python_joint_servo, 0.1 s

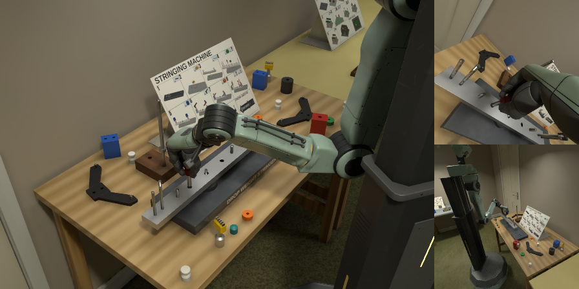R joints -80 0 117 -35 -94 36, 271 399 146, 13 -15 -98, 86 51 4, 10, tips 20 39 148, 32 67 151, 8 70 150, -13 52 67. Torso joints 704. Base. Camera -610 602 895, 77 -25 -59, -30 -95 1
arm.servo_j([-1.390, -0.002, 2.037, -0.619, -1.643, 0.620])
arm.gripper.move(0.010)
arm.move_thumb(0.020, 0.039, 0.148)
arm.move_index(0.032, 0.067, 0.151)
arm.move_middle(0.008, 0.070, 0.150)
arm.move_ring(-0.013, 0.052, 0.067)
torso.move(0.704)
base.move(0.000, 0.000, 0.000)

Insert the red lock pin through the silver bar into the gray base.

arm.servo_j([-1.388, -0.017, 2.038, -0.614, -1.620, 0.635])
arm.gripper.move(0.000)
arm.move_thumb(0.023, 0.061, 0.141)
arm.move_index(0.029, 0.056, 0.146)
arm.move_middle(0.008, 0.060, 0.145)
